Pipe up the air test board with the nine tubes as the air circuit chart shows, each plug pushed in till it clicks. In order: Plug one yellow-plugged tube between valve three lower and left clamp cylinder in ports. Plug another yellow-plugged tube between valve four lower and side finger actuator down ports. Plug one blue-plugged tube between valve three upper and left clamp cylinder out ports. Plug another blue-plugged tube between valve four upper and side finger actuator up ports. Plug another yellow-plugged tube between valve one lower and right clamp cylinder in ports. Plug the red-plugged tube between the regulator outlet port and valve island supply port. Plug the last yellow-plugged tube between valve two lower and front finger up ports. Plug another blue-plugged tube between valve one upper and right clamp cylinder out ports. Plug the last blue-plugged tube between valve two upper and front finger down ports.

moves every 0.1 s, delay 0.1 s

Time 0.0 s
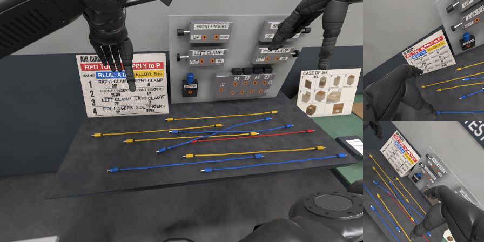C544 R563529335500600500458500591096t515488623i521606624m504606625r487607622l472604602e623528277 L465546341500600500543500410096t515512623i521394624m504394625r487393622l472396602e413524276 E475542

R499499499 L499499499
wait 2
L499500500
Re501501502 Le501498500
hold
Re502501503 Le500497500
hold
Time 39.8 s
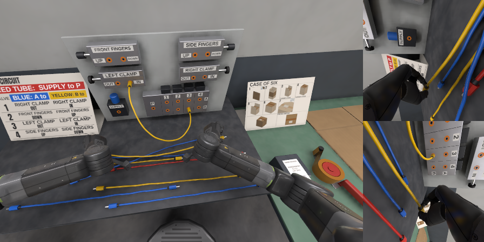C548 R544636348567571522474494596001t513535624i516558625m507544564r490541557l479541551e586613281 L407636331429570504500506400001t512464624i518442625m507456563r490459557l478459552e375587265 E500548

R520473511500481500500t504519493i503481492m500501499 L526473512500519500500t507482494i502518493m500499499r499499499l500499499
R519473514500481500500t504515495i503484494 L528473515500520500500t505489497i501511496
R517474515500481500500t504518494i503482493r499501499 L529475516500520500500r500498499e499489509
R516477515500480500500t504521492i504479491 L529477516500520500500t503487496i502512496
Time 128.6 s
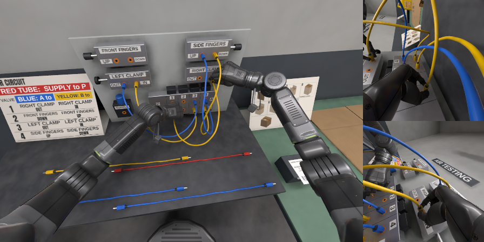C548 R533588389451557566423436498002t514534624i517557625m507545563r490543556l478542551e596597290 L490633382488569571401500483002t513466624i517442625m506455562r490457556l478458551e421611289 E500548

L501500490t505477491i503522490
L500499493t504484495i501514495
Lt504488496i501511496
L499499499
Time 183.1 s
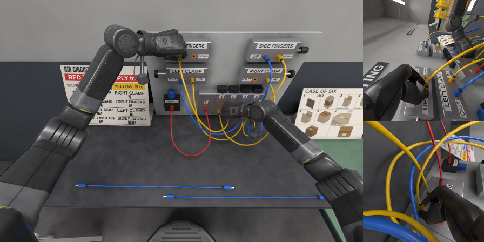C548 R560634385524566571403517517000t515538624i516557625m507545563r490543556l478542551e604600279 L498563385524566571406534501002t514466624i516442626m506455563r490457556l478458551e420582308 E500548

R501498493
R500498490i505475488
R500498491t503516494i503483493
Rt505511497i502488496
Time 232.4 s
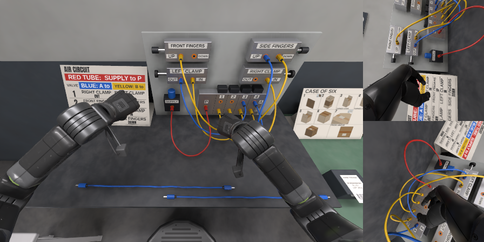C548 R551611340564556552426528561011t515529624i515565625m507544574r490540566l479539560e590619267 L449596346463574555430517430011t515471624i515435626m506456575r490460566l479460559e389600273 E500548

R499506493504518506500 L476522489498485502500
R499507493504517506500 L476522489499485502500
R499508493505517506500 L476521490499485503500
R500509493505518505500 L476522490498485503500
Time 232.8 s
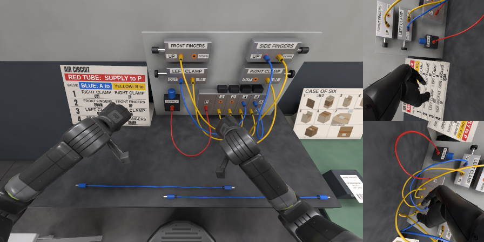C548 R551613337571559539441518579011t515529624i515565625m507544574r490540566l479539560e583623265 L439605342450574544446513417011t515471624i515435626m506456575r490460566l479460559e387603266 E500548

R500510494505518505500 L476522490498485503500
R500512494505517506500 L476522490498485502500
R500514494505517506500e478511484 L476522490499485502500
R501515494505517506500e477510483 L476521490499485503500
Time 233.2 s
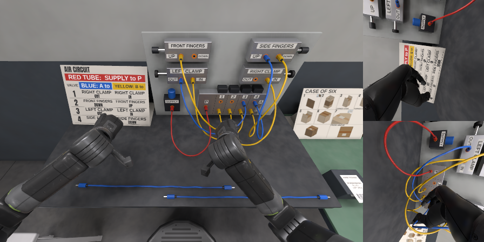C548 R551618333574563525462508592011t515529624i515565625m507544574r490540566l479539560e576627262 L428615337439573531464510407011t515471624i515435626m506456575r490460566l479460559e386605260 E500548

R500516493505518505500 L476522490499485503500
R501517493505517505500 L476522490498485502500
R501518494505517506500 L476522490498484502500
R501517495505516506500 L477520491498485502500
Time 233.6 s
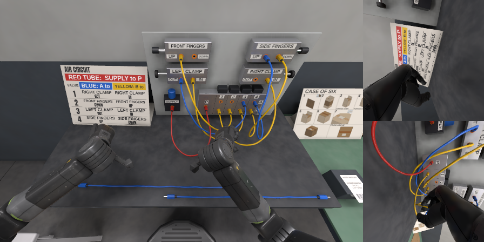C548 R551625330573567511486499599011t515529624i515565625m507544574r490540566l479539560e568631256 L418624333432572516485507401011t515471624i515435626m506456575r490460566l479460559e386607255 E500548

R501512496503511503500 L486513495499491502500
hold
L501499500
hold
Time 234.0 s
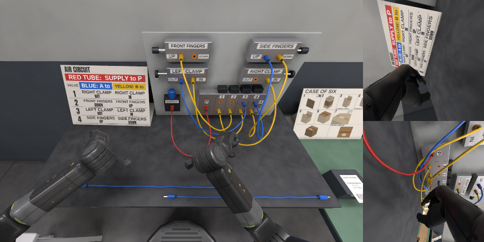C548 R551630328571570503502494600011t515529624i515565625m507544574r490540566l479539560e564632253 L411630330429571505498505400011t515471624i515435626m506456575r490460566l479460559e386608252 E500548

hold
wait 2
R501500501500500501500 L502500502
L503500502
hold
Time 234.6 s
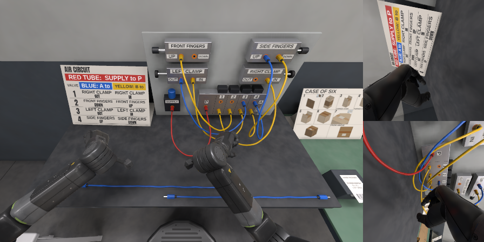C548 R551630328571571503501494600011t515529624i515565625m507544574r490540566l479539560e564632253 L411630330429570505498505400011t515471624i515435626m506456575r490460566l479460559e386608253 E500548

hold
hold
B498501500
B489503500
B475507500
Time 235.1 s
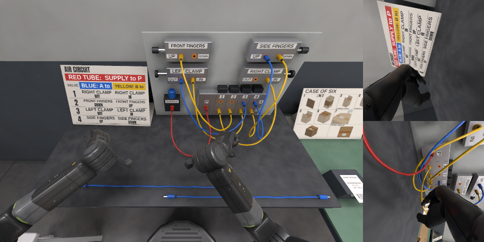C548 R551630328570571503501494600011t515529624i515565625m507544574r490540566l479539560e564632253 L411630330429570505498505400011t515471624i515435626m506456575r490460566l479460559e387609253 E500548

B462510499
B453513499
B451514499
R501500501 B456512499
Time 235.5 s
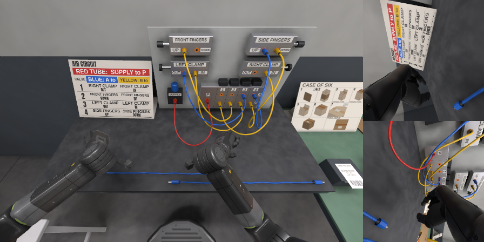C548 R551630328570571503501494600011t515529624i515565625m507544574r490540566l479539560e565632255 L411629329429570505498506400011t515471624i515435626m506456575r490460566l479460559e387608255 E500548

B468509500
B484504500
hold
hold
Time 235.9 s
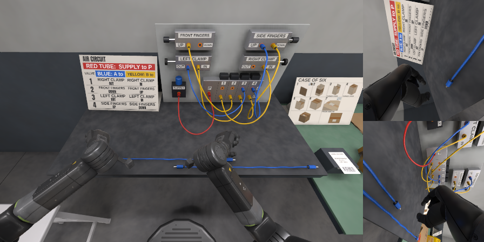C548 R552630330571571503501494600011t515528624i515565625m507544574r490540566l479539560e565632256 L412629332429571506498506400011t515471624i515435626m506456575r490460566l479460559e388609256 E500548

hold
hold
hold
hold
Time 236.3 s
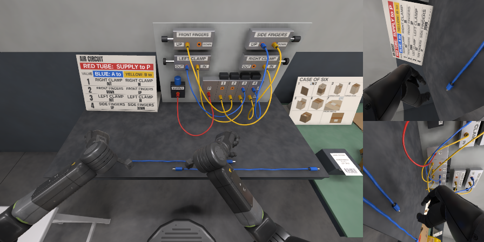C548 R551630328571571503501494600011t515528624i515565625m507544574r490540566l479539560e564632252 L411630330429570505498505400011t515471624i515435626m506456575r490460566l479460559e386608252 E500548

hold
hold
R501505502 L501504502
R501509501 L501509501
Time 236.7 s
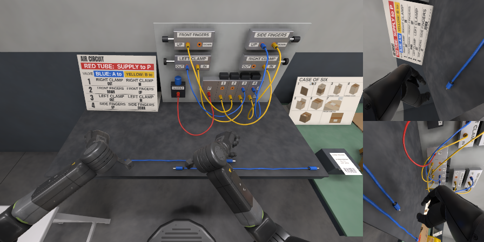C548 R551630329571571503501494600011t515528624i515565625m507544574r490540566l479539560e564632253 L411630330429570505498505400011t515471624i515435626m506456575r490460566l479460559e387609253 E500548

R501512500 L500512500
R500511500 L500511500
R500507500500500500500 L501507500
hold
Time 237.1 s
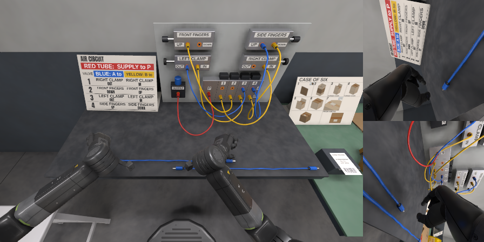C548 R551635329571571503501494600011t515528624i515565625m507544574r490540566l479539560e565632251 L411634330429570505498505400011t515471624i515435626m506456575r490460566l479460559e387609252 E500548

L501500501
hold
hold
R501512500 L500511500
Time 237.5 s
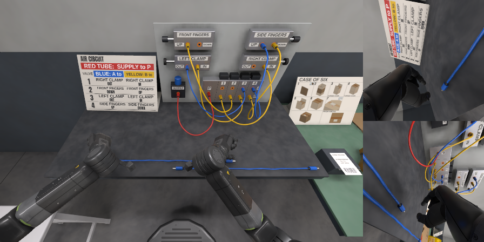C548 R551635329571571503502494600011t515528624i515565625m507544574r490540566l479539560e565632251 L411635331429570505498505400011t515471624i515435626m506456575r490460566l479460559e387610251 E500548

R501524499500499500500 L500522499
R501528499 L501526499
R501524499 L501523500
R501522499 L501521500
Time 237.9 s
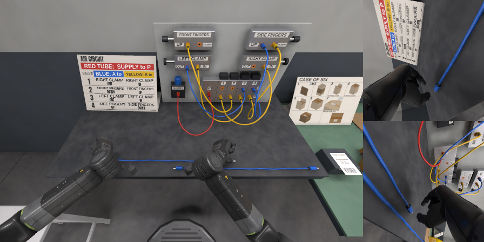C548 R551643329571570503501494600011t515528624i515565625m507544574r490540566l479539560e566633247 L411643330429570505498505400011t515471624i515435626m506456575r490460566l479460559e388611249 E500548

R501520500 L501519500
R501516500500499500500 L501515500500499500500
R501512500 L500511500
R500506500 L501506500
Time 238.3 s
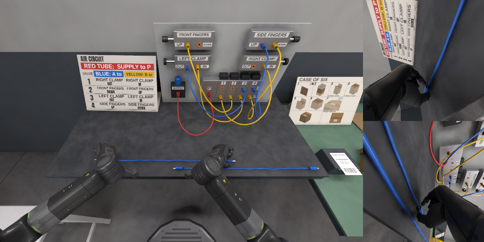C548 R551651328571570504500494600011t515528624i515565625m507544574r490540566l479539560e567633244 L411651330429570505499505400011t515471624i515435626m506456575r490460566l479460559e390613248 E500548

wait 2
Rt504499501 Lt503501501
hold
Rt503504500i500495500 Lt503496501i501506500
Rt503505500 Lt502495500
Rt503505500 Lt502494500i500506500
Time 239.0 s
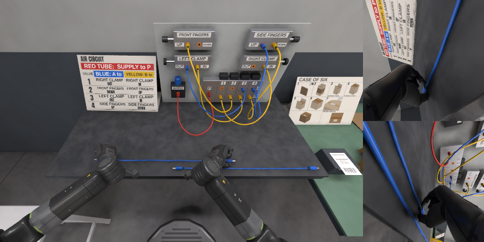C548 R551652328571570504500494600010t512529624i515565625m507544574r490540566l479539560e567633244 L411652330429570505499506400009t513470624i515436626m506456575r490460566l479460559e390613248 E500548

Rt503505500i501495500 L500501501t502493500i500507500
Rt503505500i501495500 Lt502499500
Rt503505500i501494500 Lt503490497i502511496m500500498r500500499l500500499
Rt503506499i501494498r500500499l500500499 Lt504480492i504520491m500500497r500500497l500500497
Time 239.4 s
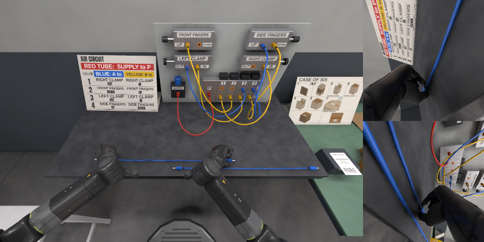C548 R551652329571570504500494600004t513533625i515560626m507544574r490540566l479539560e567633244 L411651331429570505499506400004t513467625i515441627m506456575r490460566l479460559e390613248 E500548

Rt504516495i503484494m500500497r500500497l500500497 Lt505471488i505527486
Rt505525489i505475488l501500497 Lt505473488m500500497r500500497
Rt505527488i505474487m500500497r500500497 Lt504473489i504528487m500500497r500500497l501499498
R500494501499499500500t504527488i505472487m500500497r500500497l501501497 L501494500499502499500m500500497l501499498
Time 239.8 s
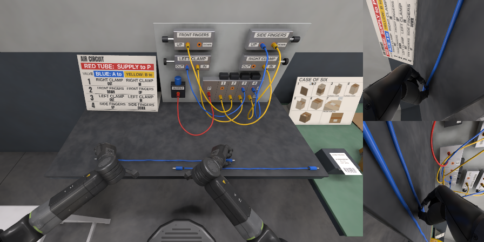C548 R551652329571570504500494600001t513535624i516559626m507544572r490540564l478539558e567633244 L411651331429570505499506400001t513465624i517442626m506456572r490460563l479460557e390613248 E500548

R497481502499496500500m500500497e504499507 L500481502499505499500m500500497r500500497l501499498e488489502
R494468505500493501500t504524491i504476490m500500497r500500497 L499468505500508500500t505476491i503524489m500500497r500500497l500500498e482482504
R492461506500489501500t504516495i502483494m500500497r500501497l500500498 L497461506500511500500t505484495i501516494m500500497l500500498
R492459507500487500500t505512497i501487496m500500497l500500498 L497459507500514500500t506488496i501513495m500500497r500499497l500500498
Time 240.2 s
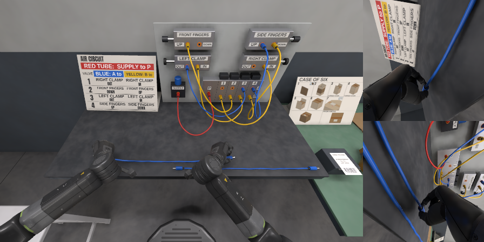C548 R549645329571570508495495600001t512535624i517558626m507544569r490540561l479540555e568632246 L411645331430571509493506400001t512465624i517442626m506456568r490460560l479459554e386609248 E500548

R491459508500485500500i501487495m500500497r500501497l500500498 L496458508500515500500t506486496i502514495m500500497l500499498
R490459509500484500500m500500497l500501498 L497459509500517500500t505486496i502513496m500500497
R490462509500483500500m500500497r500501498l500501498 L497461509500518500500t503486496m500499498r500499499l500499499
R489464509500483500500t503515495i502488496m500501498 L498463509500518500500t502483495i501516494
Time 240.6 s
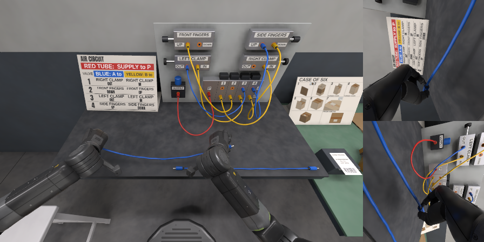C548 R545629333567571522474495597002t514534625i516558626m507544565r490541558l478541553e569631253 L409629335433571523472506404002t515466625i517442626m506456564r490459557l479459552e376597248 E500548

R489465510500482500500e506492524 L499465509500518500500t502481493i502519492r499499499
R488466510500482500500t502515495m500501499r500501499e505491526 L500466510500518500500t503479492i504522491r499499499
R488467510500482500500t502515495i502485495 L500467510500518500500t503476490i504524489
R487469510500482501500t502513496i502486495r500501499 L501468510500518499500t504474489i505526488r500499499
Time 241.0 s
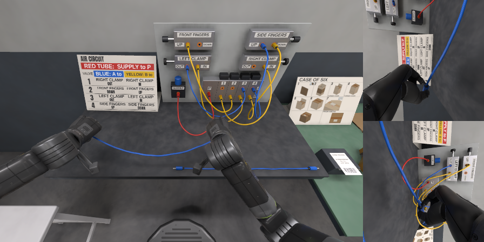C548 R540614337560570538451495587002t514534624i516559626m507545563r490542557l478541551e571628262 L409614339441570540449505414002t515465625i516442626m506455563r490458556l478458551e367580246 E500548

R486469510500482501500 L501468510500518499500t504474489i501528486
R489476507500486501500t502516495i503484494 L501475508500515500500t507474489
R495488504500493500500t501514496i502486495 Li505527487
L501497501t506476490i504524489
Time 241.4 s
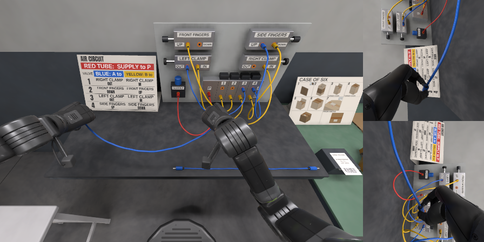C548 R534602342549571551432495573002t514534624i517559626m507545563r490543556l478541551e571624272 L409602343452571553430505429002t512465624i516442626m506455563r490457556l478458551e363563244 E500548

R501499500 L501499500500500499500t505484495i502516494m500500499l500500499
Lt505487496i502513495
Lt504487496
hold
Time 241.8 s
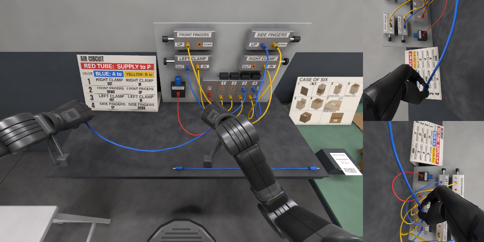C548 R533602342548570552431495572003t513534625i516559626m507545563r490543556l478541551e571623273 L409601344454571554428506431003t515466624i516442626m506455562r490457556l478458551e363562243 E500548

R501500500 Lt501487496
hold
B501499500
B506491500
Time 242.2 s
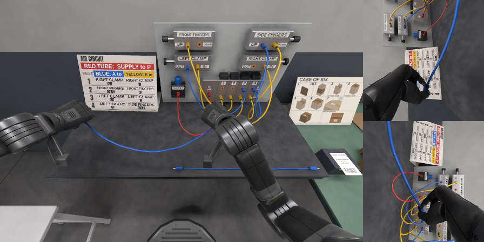C548 R533602342548570552431495572003t513534625i516559626m507545563r490543556l478541551e571623273 L409602344454571553428506430003t515466625i516441626m506455562r490457555l478458550e363562243 E500548

B515479500
B524466500
B530457499
B533453499
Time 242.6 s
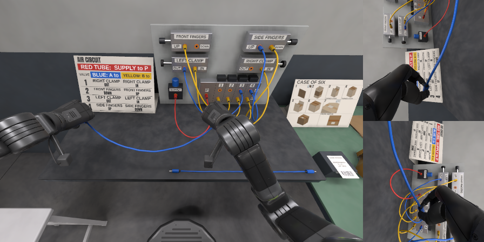C548 R535601343549570552431495572003t513534625i516559626m507545563r490543556l478541551e575624274 L411602344454571554428507431003t515466625i516441626m506455562r490457555l478458550e366563246 E500548

B532455499
B527463500
Lt500487496 B520473500
L495500496 B510486500
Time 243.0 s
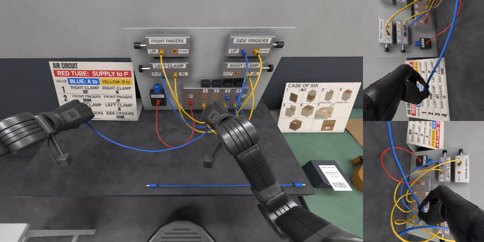C549 R532602341548571552431495572003t513534625i516559626m507545563r490543556l478541551e569623271 L409601343454571553428505430003t515466625i516441626m506455562r490457555l478458550e361561242 E500548

hold
hold
hold
hold
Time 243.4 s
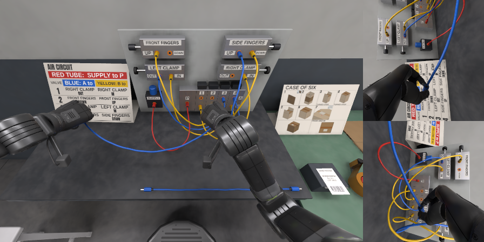C548 R533602341548570552431495572003t513534625i516559626m507545563r490543556l478541551e571624273 L409602343454571553429506430003t514466625i516441626m506455562r490457555l478458550e362561243 E500548

hold
hold
hold
hold
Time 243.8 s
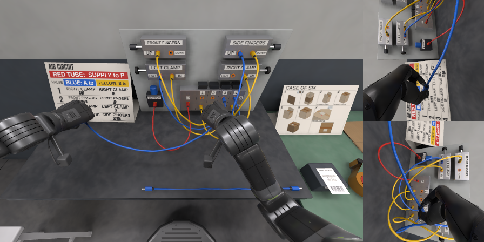C548 R533602342548571552431495572003t513534625i516559626m507545563r490543556l478541551e571623272 L409602344454571553428506430003t514466625i516441626m506455562r490457555l478458550e363562243 E500548

L500499499
hold
hold
hold
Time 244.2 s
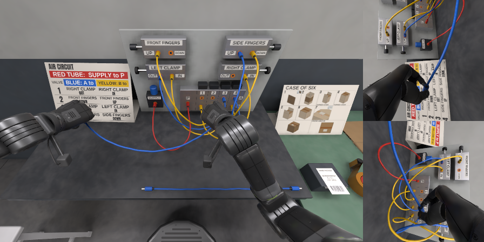C548 R533602342548570552431495572003t513534625i516559626m507545563r490543556l478541551e571623273 L409602344454571553428506430003t514466625i516441626m506455562r490457555l478458550e363562243 E500548

hold
hold
hold
hold
R502489498499498498500 L522494499499504501500
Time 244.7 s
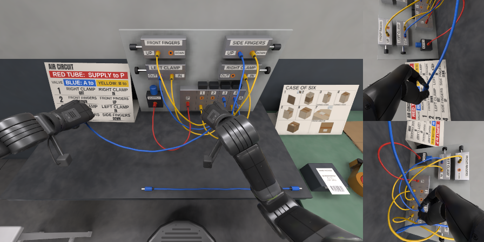C548 R533602342548570552431495572003t513534625i516559626m507545563r490543556l478541551e571623273 L409602344454571554428506430003t514466625i516441626m506455562r490457555l478458550e363562243 E500548

R503479496498496496500 L543488497499507502500
R504472495497494495500t502515495i502485495 L556485496499510502500t501485495i502515495
R504473496497494495500t503514495i502487495e502480529 L556485497499510502500t501486496i502514496
R504473496497494495500e508476531 L556486498498510502500
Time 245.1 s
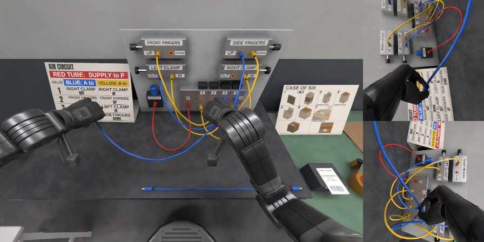C548 R534595340549569553427500569003t513534625i516559626m507545563r490543556l478541551e571620279 L423598343457571556423504436003t514466624i516442626m506455562r490457555l478458550e367575251 E500548

R503474497497494494500e513471532 L555488498498509502500t502487496i502514495
R503474498497493494500e539450538 L555489499498510502500
R504475498497493494500t502515495i502485495e545443535 L555489500499510502500
R507477499496494494500e537446526 L555491501498510502500
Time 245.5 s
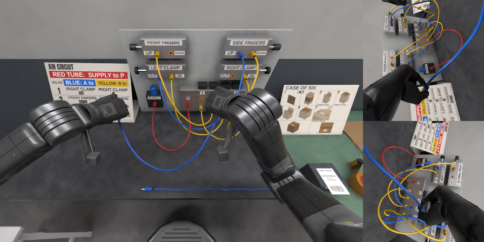C548 R534584339550567555421508561002t514534624i516559626m507545563r490543556l478541551e578607292 L445593342463571560415500448003t513466625i516442626m506455562r490457555l478458550e379588270 E500548

R505478499496493494500t502518494i502483493e522456518 L555492501498510502500
R504477500496493494500t503520493i503480492e516462515 L554494502499510502500
R503478501496492494500t503518494i503482493e511467512 L554496504499510502500
R504480504496491493500t503513496i502487496e512469508 L553498506498510502500
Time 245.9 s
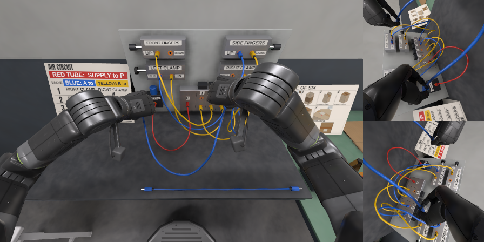C548 R536575339551565556417519553002t513535624i516558626m507545563r490543556l478541551e589587301 L468590343470571563408496460003t513466625i516442626m506455562r490457555l478458550e395592288 E500548

R504481506496491492500e512468506 L554500508498510502500
R505483508495491492500t503516495i503484494e513469504 L553504510499510502500t503485495i502514495
R504485510495490492500t503519494i503481493e511470503 L551508512499510502500t504482494i503517494m500500501
R505489513495490491500t504521492i504478491e511472501 L548511515499510501500t504479492i504520492
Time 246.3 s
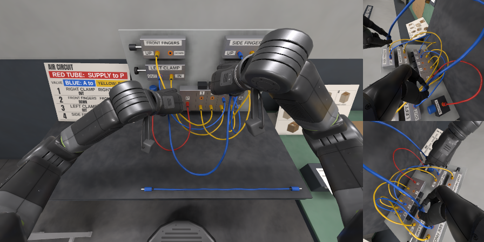C548 R537568342551563559414531541002t513535624i516559626m507545563r490543556l478541551e594574304 L490591346476572565404492474003t513466625i516442626m506455562r490457555l478458550e412592300 E500548

R504492515495490490500t504524491i504477490e510474500 L546515518499510501500t504477491i504522490
R504495518495489490500t505526489i505474488e511476498 L542519522499509501500t505475490i504525489
R504499521495489490500t505527489i505473487e509480498 L538524525499509501500t506474489i502527487
R505504524495489491500i503473487e504488499 L531529528499508501500i502527487
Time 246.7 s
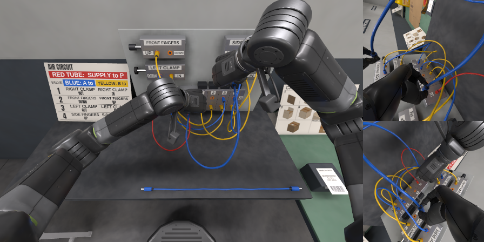C548 R539564348551560561415546526001t512535624i518558626m507545563r490543556l478541551e598563304 L509597354483573566402489487001t511464624i519442626m506455563r490457555l478458550e426592305 E500548

R504507526496489491500 L526531530499507501500t508473489
R504509525496490491500 L521532531500506500500
R503509522496491492500 L516529530500504499500
R501508518497493494500 L509525529500503500500
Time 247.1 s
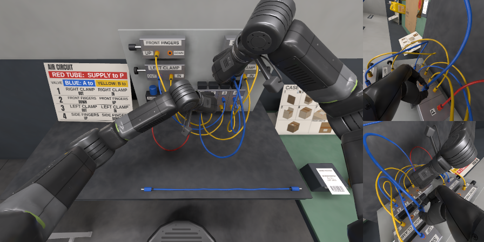C548 R541567359549558565419558509001t512535624i516558626m507545563r490543556l478541551e598560304 L521610366488574567401486497001t511465624i517442626m507455563r490457555l478458550e436593306 E500548

R500507514498495495500 L505519528500503500500t509473489
R500505509499496497500t506520493i503480492 L502512526
R500502505500498498500t506513496i502487495l500501499 L500507525
R500500501500499499500 L499502523
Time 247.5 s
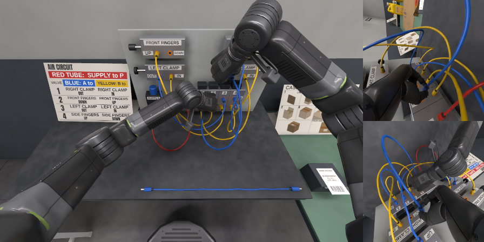C548 R542571366548557567423564501001t512535624i516558626m507545563r490543556l478541551e596560305 L525619378490574567401485501001t512465624i517442626m507455563r490457555l478458550e442591307 E500548

R499499499 L498500521t507476490i503523489
Rt503513496 L499498513t507484495i502516494m500500499
Lt506487496i500513495
Li500513495
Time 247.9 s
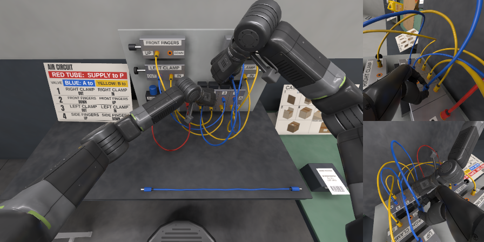C548 R542571366548557567424564500002t515535624i517559626m507545563r490543556l478542550e596560305 L525620386490574567401486501002t513465624i518442626m507455563r490457555l478458550e446588309 E500548

hold
L498499499t502486496i502513496
hold
hold
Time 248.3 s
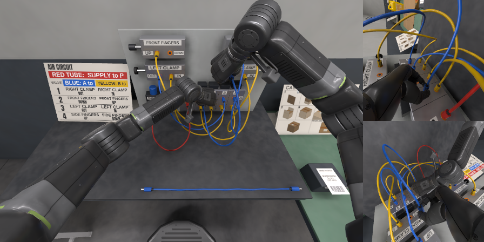C548 R542571366548557567423564500002t515535624i517559626m507545563r490543556l478542550e596560305 L525620386490574567401486501003t517466625i516442626m507455562r490457555l478458550e446588309 E500548

R498498498 L497499498t500486495
R497498497t501513496
hold
hold
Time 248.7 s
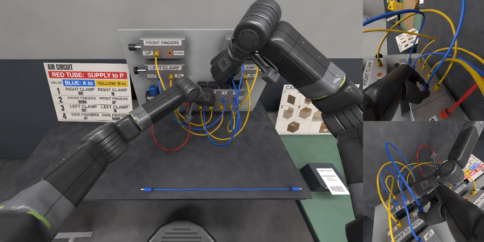C548 R542571366548557567423564500002t515535624i517559626m507545563r490543556l478542550e596560305 L525620386490574567401486501003t516466625i516441626m507455562r490457555l478458550e445589308 E500548

hold
hold
Lt500487496i502514495
hold
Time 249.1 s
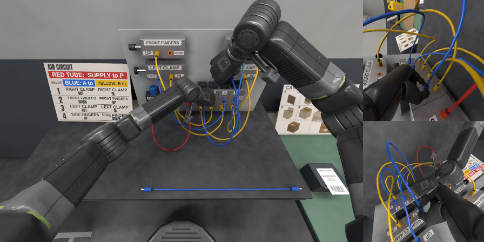C548 R542571366548557567423564500002t514535624i517559626m507545563r490543556l478542550e596560305 L525620386490574567401486501003t516466624i516441626m507455562r490457555l478458550e446589308 E500548

hold
hold
hold
hold
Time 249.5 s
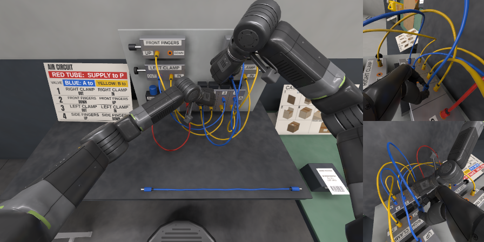C548 R542571366548557567423564500002t514535624i517559626m507545563r490543556l478542550e596560305 L525620386490574567401486501003t514466624i516441626m507455562r490457555l478458550e446589308 E500548

hold
hold
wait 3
L499498502499500500500
L499497504497500500500
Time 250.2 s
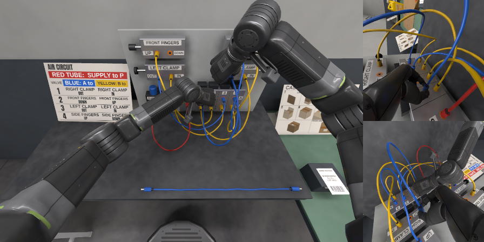C548 R542571366548557567423564500002t514535624i517559626m507545563r490543556l478542550e596560305 L525620386490574567401486501003t514466624i516441626m507455562r490457555l478458550e446589308 E500548

L499496506
L499497505
L499499505503501500500t500487496
L499499504505501500500
